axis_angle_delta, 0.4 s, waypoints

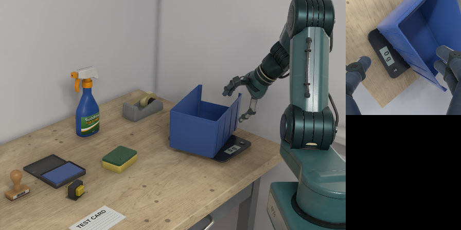R 144 -524 198, 44 -37 -82, 33 -78 53, 75, tips 0 -45 122, 10 44 123, -10 44 123. Camera 488 902 862, -11 -89 -44, -99 9 5

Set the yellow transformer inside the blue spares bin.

position: 14.5 5.0 0.4; rotation: 0.54 -0.33 -0.78 19.6; gripper: 7.5; thumb: 0.0 0.0 0.0; index: 0.0 0.0 0.0; middle: 0.0 0.0 0.0
